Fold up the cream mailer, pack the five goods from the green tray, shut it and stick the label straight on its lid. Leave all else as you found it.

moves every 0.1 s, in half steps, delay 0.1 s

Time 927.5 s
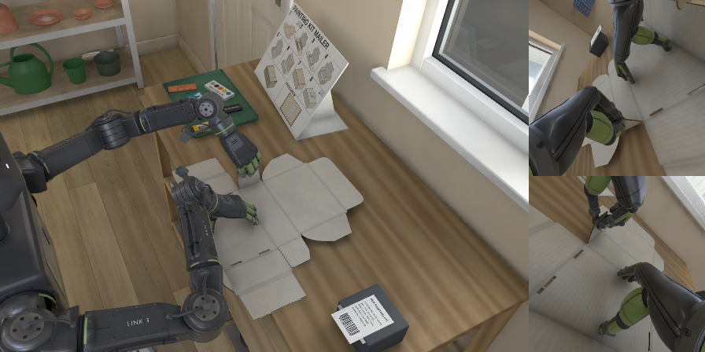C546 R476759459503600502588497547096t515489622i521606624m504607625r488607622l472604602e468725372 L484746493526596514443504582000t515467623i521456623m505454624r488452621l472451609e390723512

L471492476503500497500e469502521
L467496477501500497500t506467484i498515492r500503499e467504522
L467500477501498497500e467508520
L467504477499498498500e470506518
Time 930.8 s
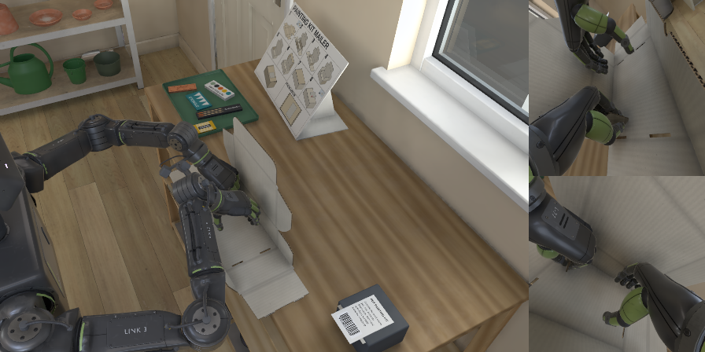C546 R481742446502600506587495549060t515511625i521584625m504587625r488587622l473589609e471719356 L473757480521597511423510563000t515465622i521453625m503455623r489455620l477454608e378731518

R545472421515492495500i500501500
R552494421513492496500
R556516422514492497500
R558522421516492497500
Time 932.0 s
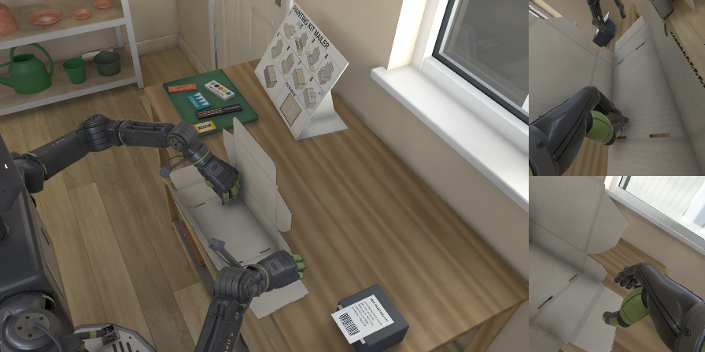C546 R506743409508595531580475555062t515508625i521585625m504586625r488586622l472588609e459726311 L473757480521597511423510563000t515465622i521453625m503455623r489455620l477454608e378731518

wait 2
R503504503
R504506507
R504506507
hold
R503502503
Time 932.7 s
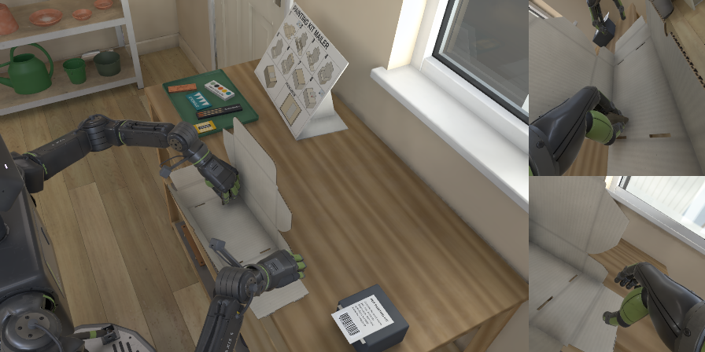C546 R507744409508595531580476555062t515508625i521585625m504586625r488586622l472588609e459727312 L473757480521597511423510563000t515465622i521453625m503455623r489455620l477454608e378731518

hold
R503502503
R508524506501496502500e500498500
R513556508499492503500
R531550517499492503500
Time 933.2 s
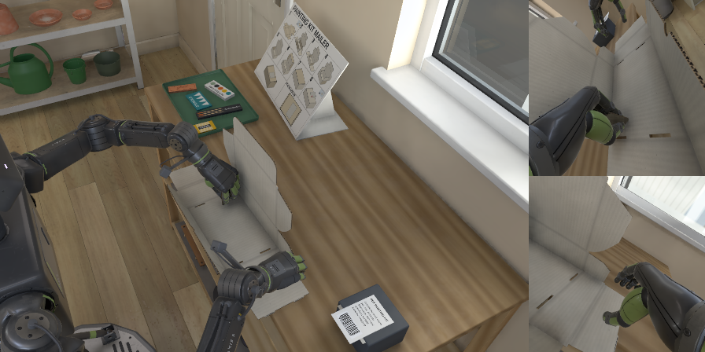C546 R508750410506595531578476558062t515508625i521585625m504586625r488586622l472588609e459727312 L473757480521597511423510563000t515465622i521453625m503455623r489455620l477454608e378731518

R549522532
R539502546
R510498556
R479496543499502498500
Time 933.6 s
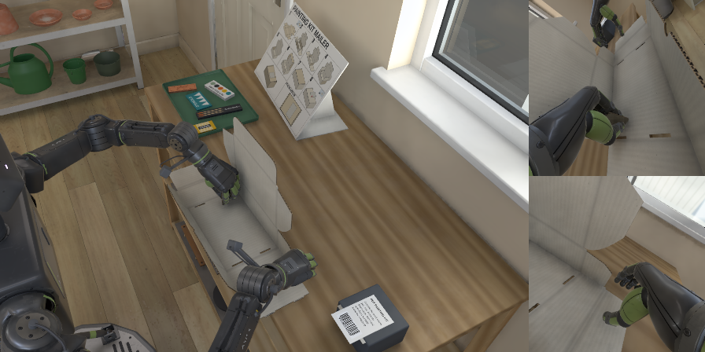C546 R514752419505595531577477559062t515508625i521585625m504586625r488586622l472588609e464730321 L473757480521597511423510563000t515465622i521453625m503455623r489455620l477454608e378731518

R455498522497502497500
R445500506492500494500
R443502500484500491500
R444502508480500490500
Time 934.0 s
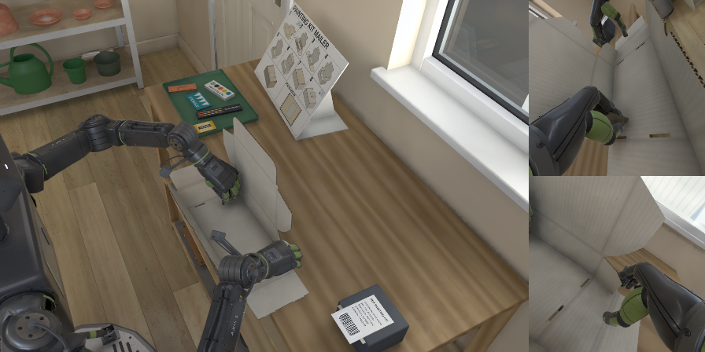C546 R504752421508596527577477560063t515508625i521586625m504586625r488586622l472588609e464730321 L473757480521597511423510563000t515465622i521453625m503455623r489455620l477454608e378731518

R446500520477498489500
R452500533482498491500
R457502548
R467502560e517496558
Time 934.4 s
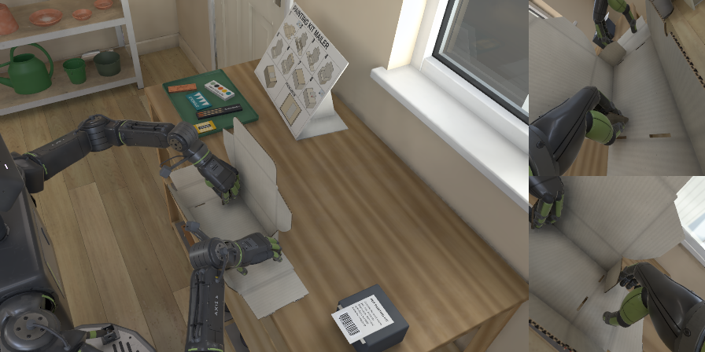C546 R493751425516598514575479562062t515508625i520585625m504586625r488586622l472588609e466729327 L473757480521597511423510563000t515465622i521453625m503455623r489455620l477454608e378731518

R477502571i502500500
R498502575498498501500
R520500571i502501500
R521500550
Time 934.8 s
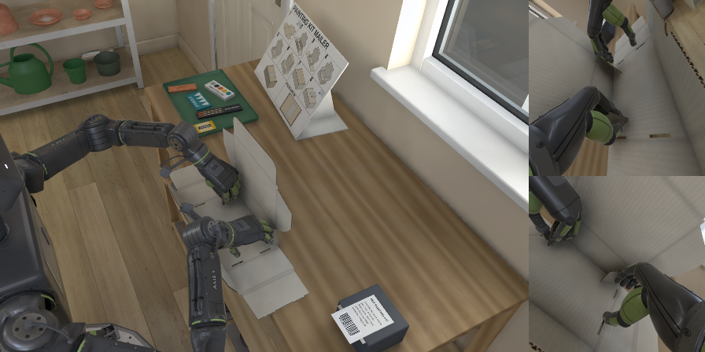C546 R490752439516598513575479563061t515508625i521585625m504585625r488586622l472588609e469729341 L473757480521597511423510563000t515465622i521453625m503454623r489455620l477454608e378731518

R511500521i500501500
R493482485
R478454455m501503500
R474436441
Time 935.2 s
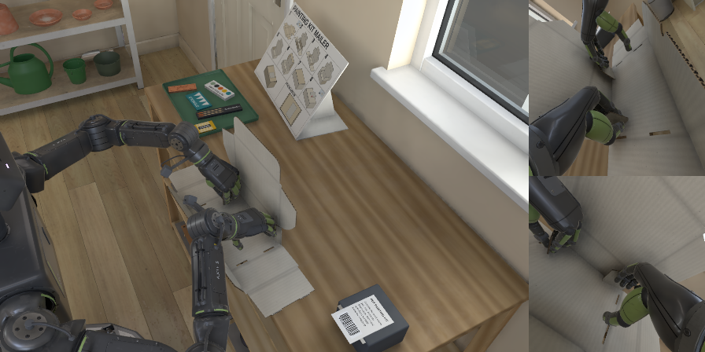C546 R489747439516598513575479563062t515508625i521586625m504585625r488586622l472588609e470727343 L473757480521597511423510562000t515464622i521452625m503454623r489455620l476454608e379731518

R477432444500502500500
R467452439501504497500m499500500
R450480428502504493500m500499500e486486433
R441496419501506491500
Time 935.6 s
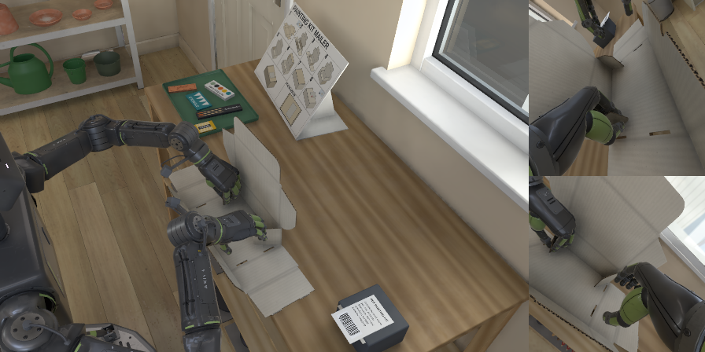C546 R483737427518597514576477561063t515508625i521586625m504586625r488586622l472588609e469723336 L473757480521597510423510563000t515464622i521452625m503454623r489455620l476454608e379731518

R440502417501508491500
R454514431502506493500
R472528448503504495500
R486526471
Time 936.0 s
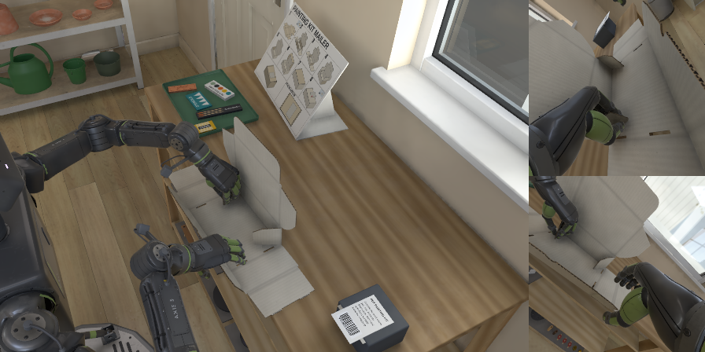C546 R472739411526595516576470557062t515508625i521586625m504585625r488586622l472588609e464722320 L473757480521597511423510562000t515464622i521452625m503454623r489455620l476454608e379731518

L497532503498500507500
R500502500
hold
hold
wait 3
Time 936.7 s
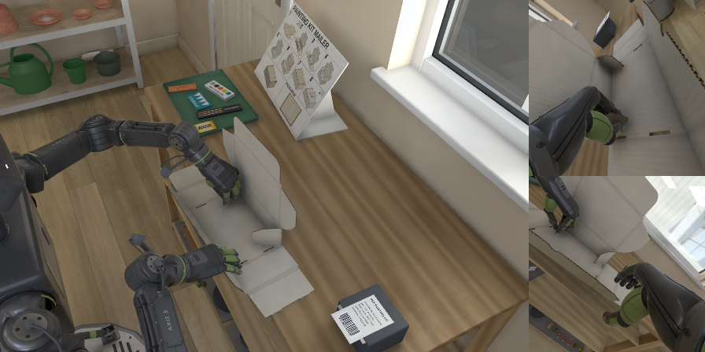C546 R471741408526595516577470557062t515508625i521586625m504585625r488586622l472588609e462723315 L473757480521597511422510562000t515464622i521452625m503454623r489455620l476454608e379731518

hold
R512506504t500508500i500492500m500492500r500492500l500492500
R523510505498496501500t500511500i500488500m500488500r500488500l500489500
R527512506498494501500t500511500i500488500m500488500r500488500l500490500
R526514508t500510500i500488500m500488500r500488500l500490499
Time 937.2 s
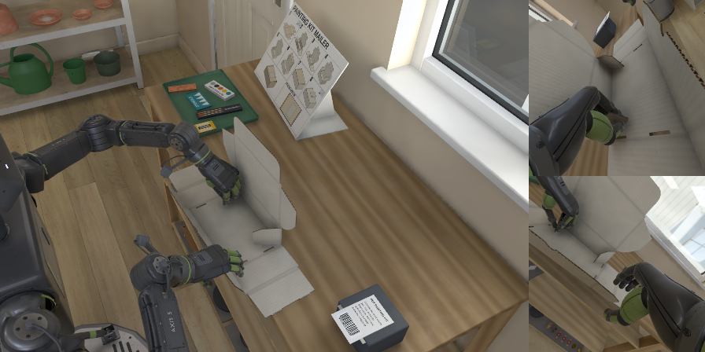C546 R474743408525595516575470559043t515517625i521575626m504575625r488575622l472578610e461724314 L473757480521597511422510562000t515464622i521452625m503454623r489455620l476454608e379731518

R522520508500498500500t500510500i500495500m500495500r500495500l500491500
R517526507t500508500i500494500m500495500r500495500l500496500
R515528508t500504500i500496500m500497500r500497500l500497500
R513528508t500503499
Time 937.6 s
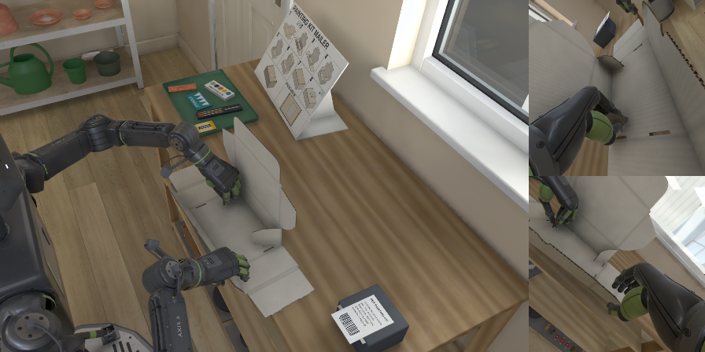C546 R478748410525595516575470560026t515527625i521567626m504568625r488568622l472570609e460727313 L473757480521597511422510562000t515464622i521452625m503454623r489455620l476454608e379731518

R508516506t501515496i499491498m500494499r500498500
Rt500501500i499500500m500499500
R503500501i500501500
hold
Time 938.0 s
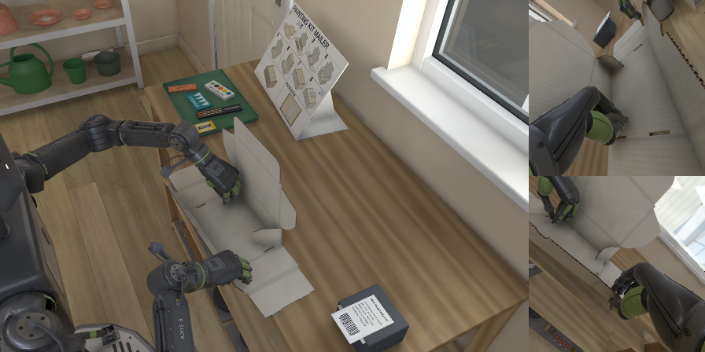C546 R479750410525595516575470560015t516533623i521563625m504564625r488566622l472569609e460728313 L473757480521597511422510562000t515464622i521452625m503454623r489455620l476454608e379731518

Rt499502500i500496500m500495500r500495500l500495500
hold
Rt500505500r500495500l500495500
Rt500504500i500495500m500495500r500495500l500495500
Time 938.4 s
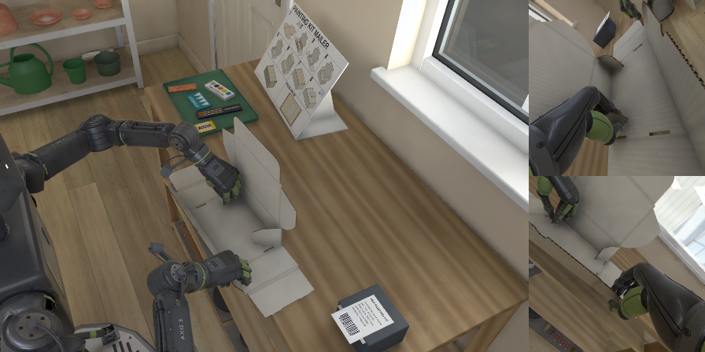C546 R479750410525595516575470559013t515533624i521561625m505560625r488562622l472564609e460728313 L473757480521597511422510562000t515464622i521452625m503454623r489455620l476454608e379731518

Ri500496500m499495500r500495500l500495500
Rt500504500i500495500m499495500r500495500l500495500
Rt500504500i500495500m500495500r500494500l500495500
Rt500504500i500495500m500495500r500494500l500495500
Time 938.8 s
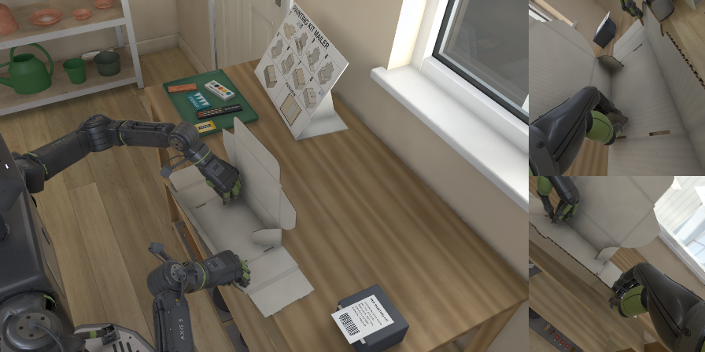C546 R479750410525595516575470559003t515537624i521556625m504555625r488556622l472558609e460728313 L473757480521597511422510562000t515464622i521452625m503454623r489455620l476454608e379731518

Rt500504500i500495500m500496500l501495500
Rt501506498i500496498m500498499r500495500l501494500
Rt502521491i499489495m501496497
Rt504534482i499483491m501492495
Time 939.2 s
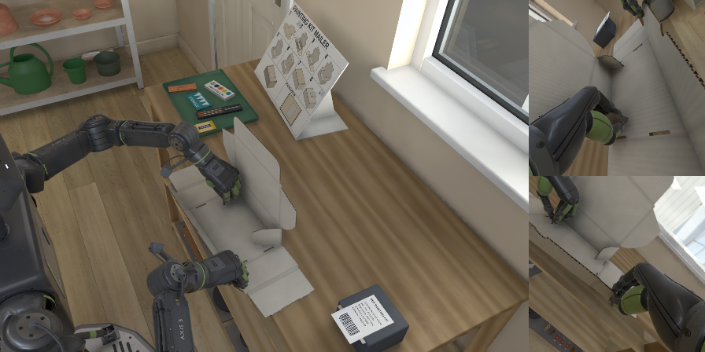C546 R479750410525595516575470559000t515538625i521554626m504552626r488550622l473552609e460728313 L473757480521597511422510562000t515464622i521452625m503454623r489455620l476454608e379731518

Rt505535480i499480490m501491494r501494497
Rt505534481i500479490m500490495r501493497l500499500
R501500502498498501500i502478490
R503498508497488499500t504533482i501478489r501495498
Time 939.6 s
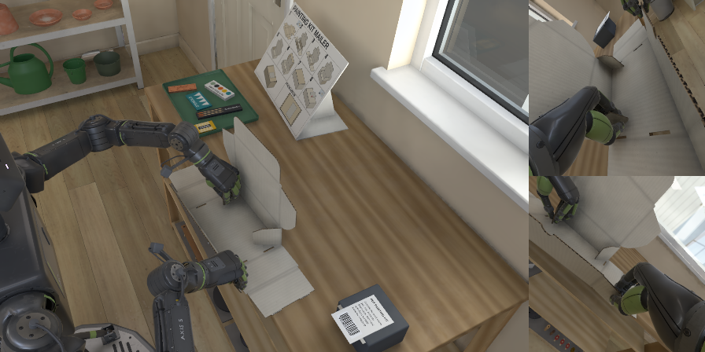C546 R479750410525595516575470560000t516541623i519554625m503552625r487548622l473550609e460728313 L473757480521597511422510562000t515464622i521452625m503454623r489455620l476454608e379731518

R504498513495478497500m502491495r501496498
R505498515492474496500
R507498515491470497500
R514496523485456501500e503480497
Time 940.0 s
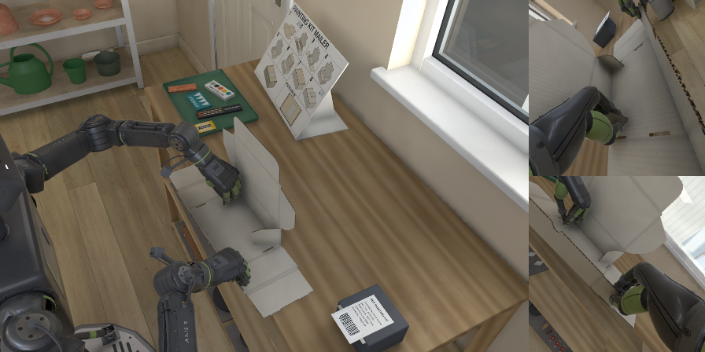C546 R481749411525596515562472574000t516541623i520554625m505551625r488547621l473550609e459726311 L473757480521597511422510562000t515465622i521452625m503454623r489455620l476453608e379731518

R519494532480442503500
R519494538482434502500
R517496539484432501500
R512498536484432501500
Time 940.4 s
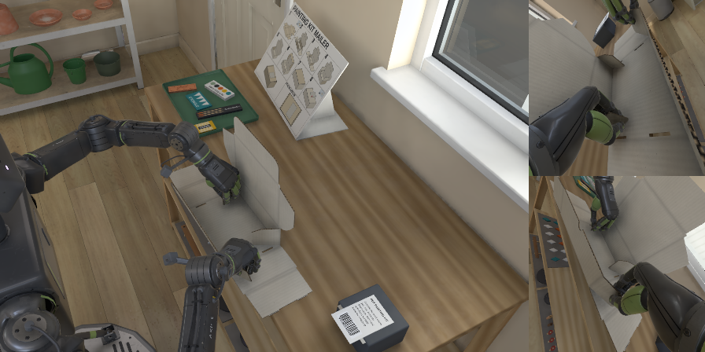C546 R485748417518598512522484596000t516541623i520553625m505551625r488547621l473550609e462722316 L473757480521597511423510562000t515465622i521452625m503454623r489455620l476453608e379731518

R508500535485432499500
R505502539485432501500
R500502538485432501500
R495502535489432497500t502534481
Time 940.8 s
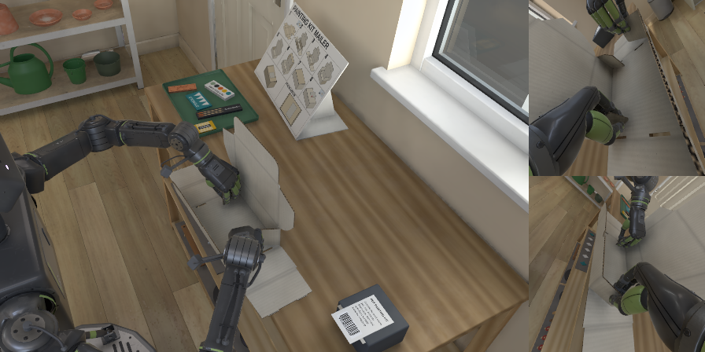C546 R486747424514599509473495596000t516541623i520553625m505551625r488547621l473550609e468722330 L473757480521597511423510563000t515465622i521452625m503454623r489455620l476453608e379731518

R489502531491430497500
R487502530491430497500
R484502529490432495500e511484576
R480504523490432495500
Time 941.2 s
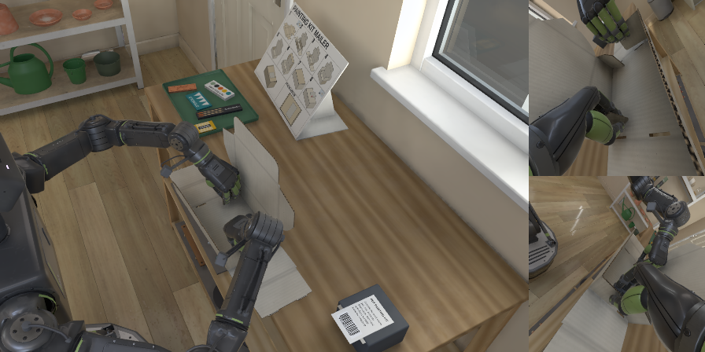C546 R484747429513599509429503571000t516541623i521553625m505551625r488547621l473550609e471721346 L473757480521597511423510563000t515465622i521452625m503454623r489455620l476453608e379731518

R477504520490432495500
R474506517490432495500
R473508515489432493500
R474508511490430495500e494480563
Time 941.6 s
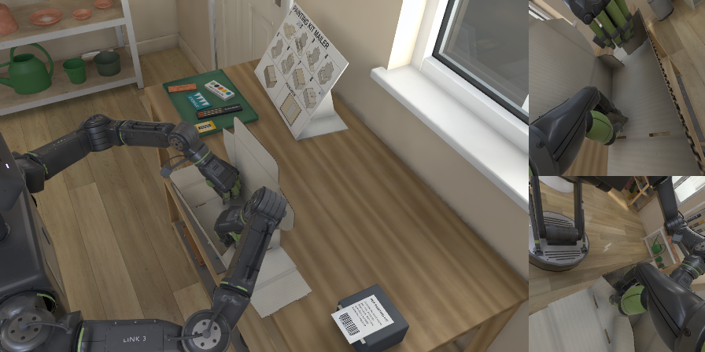C546 R479747433513599509404510528000t516541623i521553625m505551625r488547621l473550609e471718361 L473757480521597511423510563000t515465622i521452625m503454623r489455620l476453608e379731518

R476510504490436495500e493470549 L499528503e499510498
R485508501492460496500e496478527 L499520503e500500500
R497506499496490499500 L499512503e502498499
R511506496500528506500t501533482m500492496r501496498 L499510503
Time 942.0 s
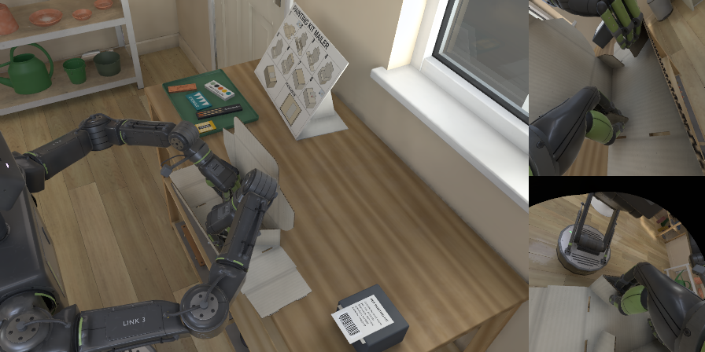C546 R476748434513599509401514498000t516541623i520553625m505551624r488547621l473550609e470713367 L473757480520597511423509563000t515465622i521452625m503454624r489455620l477453609e379730518

R521506495505560509500
R522504490507574508500
R515504487506576506500
R509506482506576506500
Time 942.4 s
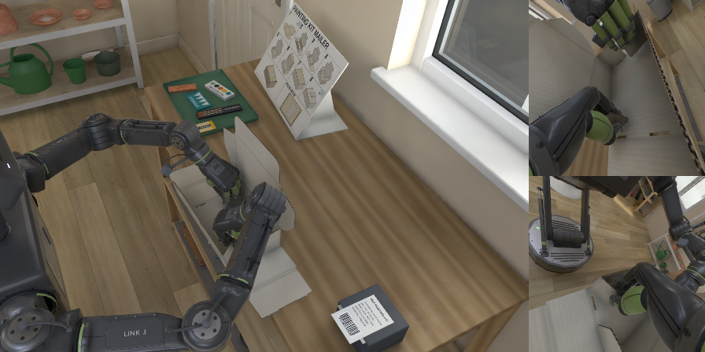C546 R480747433512599507411507546000t516541623i521553625m504552625r487548622l473550609e471717356 L473757480520598510423509563000t515465622i521452625m503454624r489455621l477453609e379730518

R504506480508576506500
R497504478508576504500
R490502478508570504500r501494497 L499516503
R491502486506544504500 L497524503
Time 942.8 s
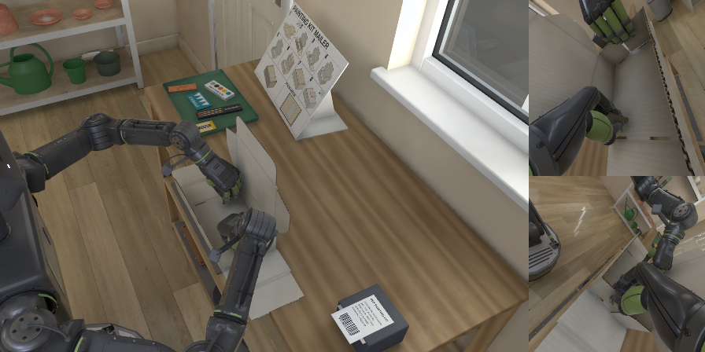C546 R481747428513599506448501585000t515541623i521553625m504552625r487548622l473550609e470720338 L473757480520597510423509563000t515465622i521453625m503454624r488455621l477453609e379730518

L497534503
L497534503
hold
hold
R501500502500500500500
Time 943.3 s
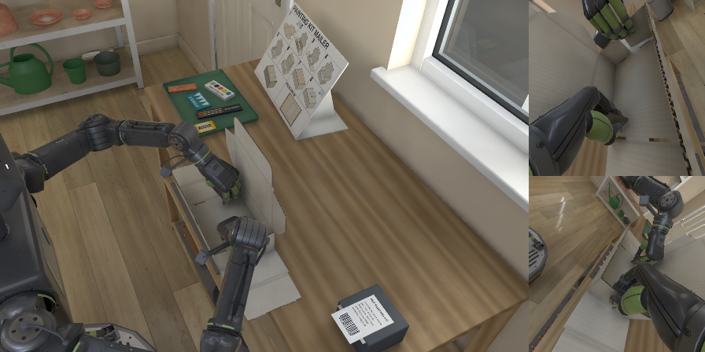C546 R480747427512599507454499589000t515541623i521553625m504552625r487548622l473550609e469720335 L473757480521597511423510563000t514465622i521453625m503454624r488454621l477453608e378730519

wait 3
Rt500521491i499487495m500494498r501497498
Rt500504499i500498499m500499500r500499500
Rt500498500i500502500m500502500r500502500l500502500
Rt500497500i500504500m500504500r500504500l500504500
Rt500493500i500508500m500510500r500510500l500509500
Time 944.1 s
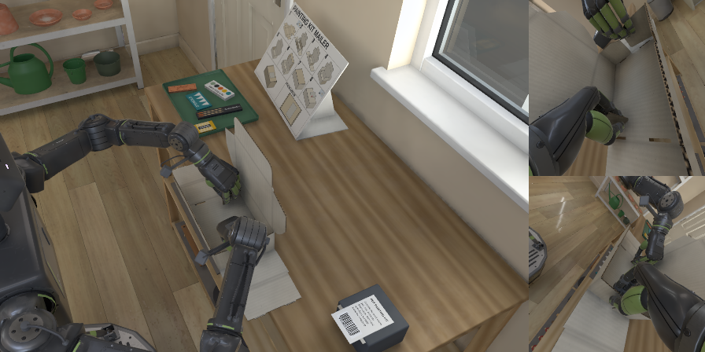C546 R480747427512599507454499589001t516538624i520554625m504553625r487549622l473551609e469720335 L473757480521597511423510563000t514465622i521453625m503454624r488454621l477453608e378730519

Rt500481500i500519500m500517500r499528500l500523500
Ri501516500m500517500r500522500
Rt499489500m500511500r501513499
R503500501r502502499l500506500
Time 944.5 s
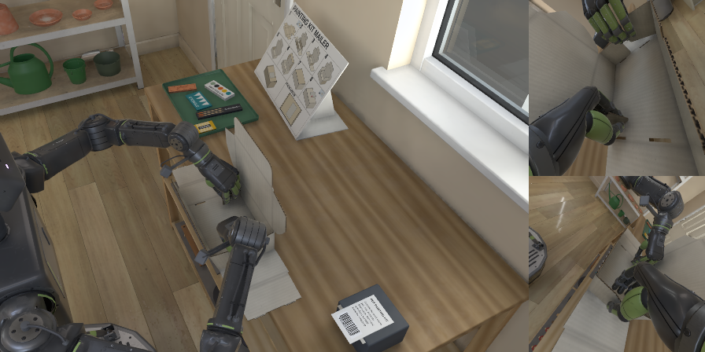C546 R480747427512599507454499589030t516524624i521570625m504568625r486571622l472570610e469720335 L473757480521597511423510563000t514465622i521453625m503454624r488454621l477453608e378730519

Rl500502500
R498494501500502500500
R486480496499504498500
R478466492501506496500
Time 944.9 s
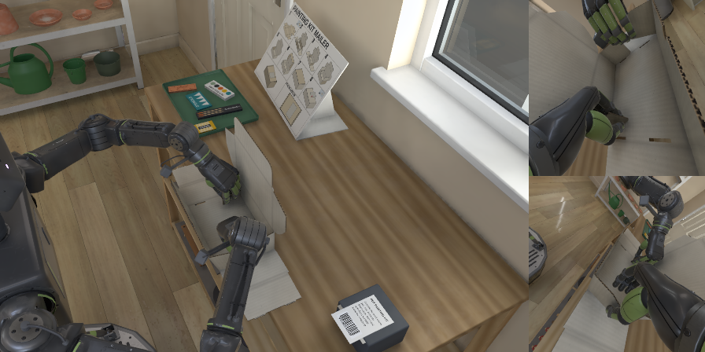C546 R479746427513599507455500589037t515520624i521573625m504572625r488573621l473575609e469719335 L473757480521597511423510563000t514465622i521453625m503454624r488454621l477453608e378730519

R478458492503506495500
R483456487504510501500
R491458473508522512500
R499462458512534523500
